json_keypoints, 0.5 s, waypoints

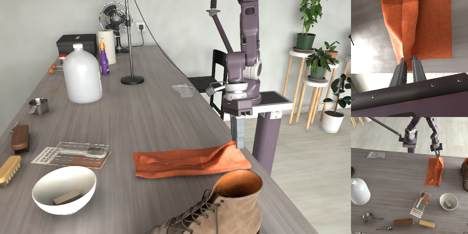R 284 310 64, -1 30 -95, 3 -95 -30, 14. Camera 631 966 510, -19 -88 -44, -98 22 0
{"arm": {"points": [285.1, 274.0, 178.8, 283.6, 325.7, 69.2, 284.7, 293.6, 59.2]}}

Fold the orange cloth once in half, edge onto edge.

{"arm": {"points": [278.1, 235.6, 141.1, 276.7, 296.7, 36.9, 277.2, 271.7, 25.8]}}
